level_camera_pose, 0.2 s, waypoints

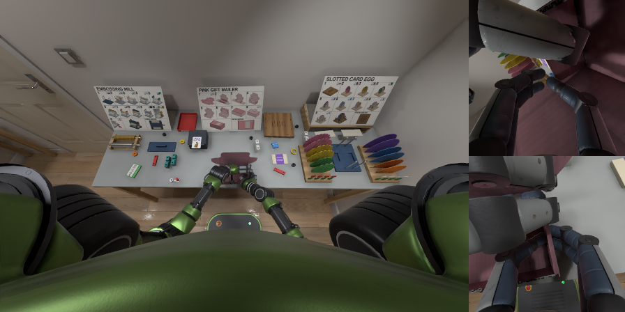R 84 921 311, 5 74 67, 100 0 -8, 1, tips 0 -8 143, 12 9 145, -12 11 144. L 82 872 345, 87 42 27, -50 72 49, 1, tips 0 7 144, 12 -11 147, -12 -11 147. Base. Head 0 64. Camera 951, 0 90 43, 100 0 0
R521730328505574567600500492001t500500500i500500500m500500500 L521718336587542527450572549001t500500500i500500500m500500500 B500500500 E500500

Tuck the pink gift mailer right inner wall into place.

R521730328505574567600500492000t500511495i500486494m500493497 L521721336587542527450572548011t500509504
